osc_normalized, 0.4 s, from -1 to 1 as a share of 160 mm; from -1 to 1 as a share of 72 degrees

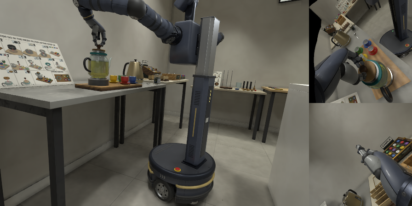R 388 -548 1169, 36 93 8, 90 -37 23, 0, tips 64 96 80, 23 80 105, 5 84 111, -13 79 106, -32 68 91. L 309 566 1060, 2 -1 -100, -11 99 -1, 21, tips 15 -29 124, 24 -64 125, 6 -64 124, -10 -41 61, -21 -40 55. Base. Camera -601 1156 931, 61 -77 -19, -77 -63 7

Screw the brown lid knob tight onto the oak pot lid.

[0.001, -0.001, 0.003, 0.000, 0.000, 0.000, 1.00, 0.000, 0.000, 0.000, 0.000, 0.000, 0.000, 0.000, 0.000, 0.000, 0.000, 0.000, 0.000, 0.000, 0.000, 0.000, 0.003, -0.003, 0.020, 0.003, -0.001, -0.007, 0.59, 0.000, 0.051, 0.013, 0.004, -0.029, 0.007, 0.000, -0.028, 0.008, 0.001, -0.004, -0.002, -0.007, -0.002, 0.001, 0.000, 0.000, 0.000]
